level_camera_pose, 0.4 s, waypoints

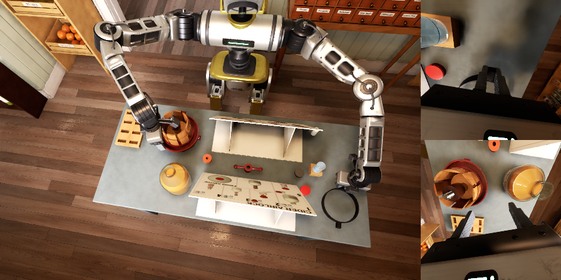R -245 839 359, 1 100 0, 19 0 -98, 76. L 486 1039 203, 1 100 1, 96 -1 -27, 16. Base. Camera 1922, -6 92 38, 100 7 0
R439710340501600500519500402076 L622760301501600501596499473016 B500500500

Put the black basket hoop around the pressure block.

L622720300500600499596500473000
